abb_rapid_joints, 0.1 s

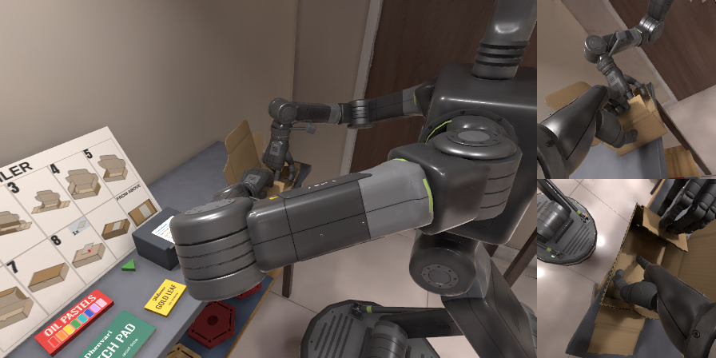R joints 59 29 -61 93 64 -96 -32, 449 -143 836, -3 -51 -86, 5 86 -51, 4, tips 54 74 95, 27 146 94, 5 40 64, -10 37 59, -24 37 54. L joints 84 47 -114 103 11 19 58, 425 35 870, 11 -55 -83, -16 81 -56, 43, tips 15 -18 124, 21 -76 125, 4 -77 126, -12 -76 122, -28 -78 109. Torso joints 286. Base. Camera 97 631 1364, 40 -74 -55, -88 -48 1
T_ROB_R: MoveAbsJ [58.7,28.6,-61.0,92.9,64.1,-96.1,-32.3], vmax, fine, tool0;
T_ROB_R: g_MoveTo 4.3;
T_ROB_R: Set_thumb [54.4,73.8,95.4];
T_ROB_R: Set_index [27.2,145.8,94.2];
T_ROB_R: Set_middle [5.1,40.4,64.2];
T_ROB_R: Set_ring [-9.7,37.2,58.6];
T_ROB_R: Set_little [-24.1,36.7,54.2];
T_ROB_L: MoveAbsJ [83.6,47.1,-114.0,102.8,10.6,19.0,58.0], vmax, fine, tool0;
T_ROB_L: g_MoveTo 43.1;
T_ROB_L: Set_thumb [15.0,-18.0,124.3];
T_ROB_L: Set_index [21.1,-75.6,125.3];
T_ROB_L: Set_middle [3.8,-76.5,125.6];
T_ROB_L: Set_ring [-12.5,-75.7,121.6];
T_ROB_L: Set_little [-27.9,-78.2,109.0];
Set_torso [286.3];
Set_base [0.0,0.0,0.0];

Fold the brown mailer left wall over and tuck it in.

T_ROB_R: MoveAbsJ [59.0,27.8,-62.3,92.3,62.9,-96.9,-31.7], vmax, fine, tool0;
T_ROB_R: g_MoveTo 5.5;
T_ROB_R: Set_thumb [54.7,73.7,94.9];
T_ROB_R: Set_index [28.2,149.8,88.2];
T_ROB_R: Set_middle [5.1,39.9,64.3];
T_ROB_R: Set_ring [-9.6,36.7,59.1];
T_ROB_R: Set_little [-24.0,36.2,54.7];
T_ROB_L: MoveAbsJ [83.5,46.0,-114.8,101.9,10.4,18.5,58.2], vmax, fine, tool0;
T_ROB_L: g_MoveTo 42.5;
T_ROB_L: Set_thumb [14.9,-18.0,124.3];
T_ROB_L: Set_index [21.4,-75.7,125.4];
T_ROB_L: Set_middle [3.8,-75.1,125.6];
T_ROB_L: Set_ring [-12.4,-75.6,121.1];
T_ROB_L: Set_little [-27.8,-78.3,108.9];
Set_base [0.0,0.2,0.0];
